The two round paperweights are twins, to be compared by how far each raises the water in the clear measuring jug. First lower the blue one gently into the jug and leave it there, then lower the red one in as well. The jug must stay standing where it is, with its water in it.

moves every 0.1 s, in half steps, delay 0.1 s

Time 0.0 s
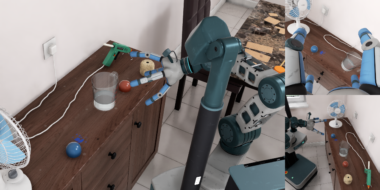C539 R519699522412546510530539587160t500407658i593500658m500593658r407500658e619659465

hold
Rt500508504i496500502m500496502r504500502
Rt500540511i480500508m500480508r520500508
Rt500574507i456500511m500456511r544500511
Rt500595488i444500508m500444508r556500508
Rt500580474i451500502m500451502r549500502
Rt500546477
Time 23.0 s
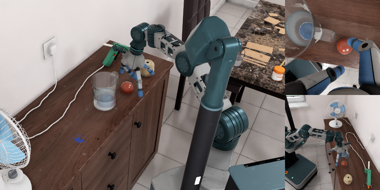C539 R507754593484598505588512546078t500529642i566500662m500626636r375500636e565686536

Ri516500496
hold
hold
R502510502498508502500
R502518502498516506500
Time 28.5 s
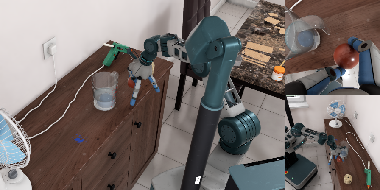C539 R513758587468594512595532505076t500532640i565500663m500626636r375500636e579678526

R540442422498506502500
R520438422498506502500
R484440434498506502500
R444448456498506502500
R414460480498506502500
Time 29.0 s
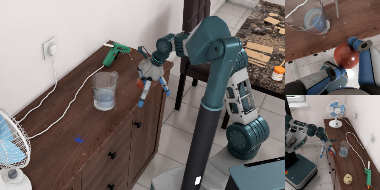C539 R520743567466593513594535498076t500532640i565500663m500626636r375500636e591666509

R400468496500506502500e438514520
R398476508500506502500e430522528
R398482516500506502500e426528532
R402488518500504502500
R410492516502504502500
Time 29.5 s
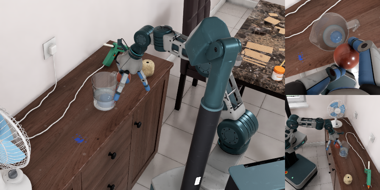C539 R495735566465593514593536492076t500532640i565500663m500626636r375500636e575669514

R426498516
R446506512
R468508508
hold
R498498502
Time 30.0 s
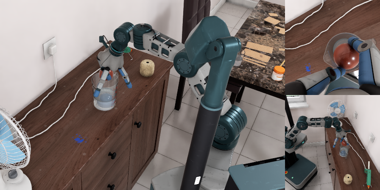C539 R478736570465593514593536491076t500531640i565500663m500626636r375500636e560675520

hold
R500498500
R500502498
R502516498
R502534500500502496500
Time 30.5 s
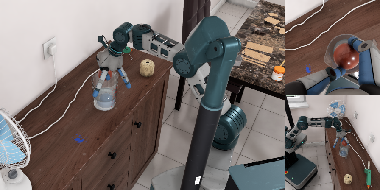C539 R477736570464592515592537491076t500531640i565500663m500626636r375500636e560675520

R502548502500502494500
R500554500
R502554498500500498500
R502552498
R500550500e496524504
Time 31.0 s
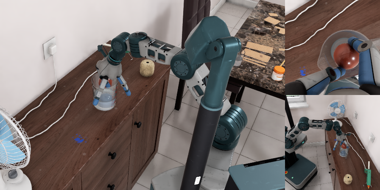C539 R478748570467593514593534490076t500531640i565500663m500626636r375500636e558678520

R500546500e492522506
R502538500
R500532498
R500524500
R502518500
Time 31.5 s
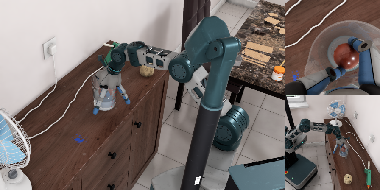C539 R477760570467593514593534490076t500531640i565500663m500626636r375500636e557682521

R500508500
hold
hold
hold
R502498500t500501500i504500499
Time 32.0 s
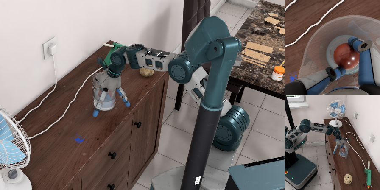C539 R477763570467593514593534490076t500531640i565500663m500626636r375500636e556683521

Ri506500499
Ri507500499
R500502500i503500500
Ri500500498
Rt500499500i504500497
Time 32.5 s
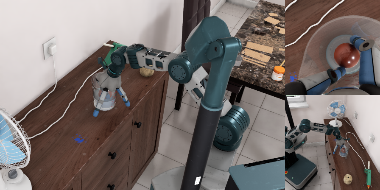C539 R477763570467593515593534490075t500532639i571500662m500626636r375500636e556683521

Ri505500497
Ri501500498
Ri500500498
Ri498500498
Ri496500499
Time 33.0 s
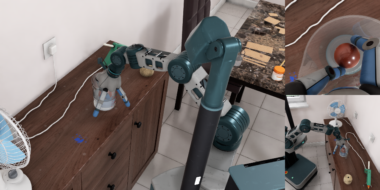C539 R477763570467593515593534490076t500531639i572500659m500626636r375500636e556683521

Ri497500500
hold
R500488500
R500468500
R500442500
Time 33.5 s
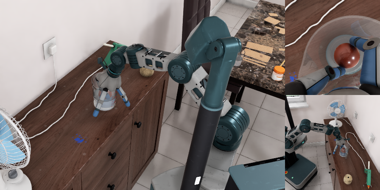C539 R477762570467593515593534490076t500531639i568500658m500626636r375500636e556682521

R500422498
R502408496i500500499
R506402494
R516408482500500502500e524472484
R534422462500498506500e554466468
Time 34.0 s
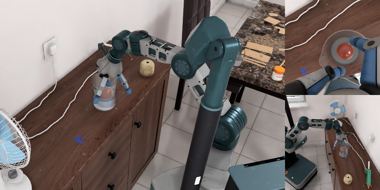C539 R478742569467593515593535490076t500531639i568500657m500626636r375500636e559675519

R550434448502498508500e572460454
R556444440500500510500
R548456444500500508500
R538466456
R524476472
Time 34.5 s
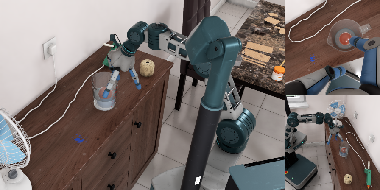C539 R489725557460590516591542491076t500531639i568500657m500626636r375500636e576665508

R510490488498498500500
hold
hold
hold
hold
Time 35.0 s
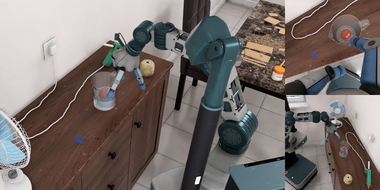C539 R492722553460590516590542492076t500531639i568500657m500626636r375500636e580663505

hold
hold
hold
hold
hold
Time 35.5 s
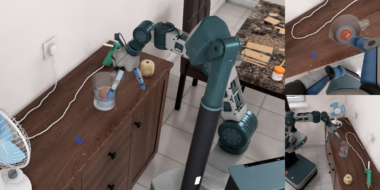C539 R492722553460590515590542492076t500531639i568500657m500626636r375500636e580663505

hold
hold
hold
hold
hold
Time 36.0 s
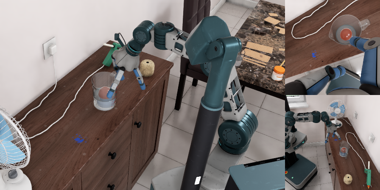C539 R492722553460590515590542492076t500531639i568500657m500626636r375500636e580663505

hold
hold
hold
hold
hold
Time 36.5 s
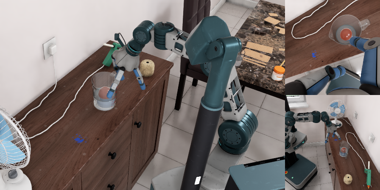C539 R492722553460590515590542492076t500531639i568500657m500626636r375500636e580663505

done
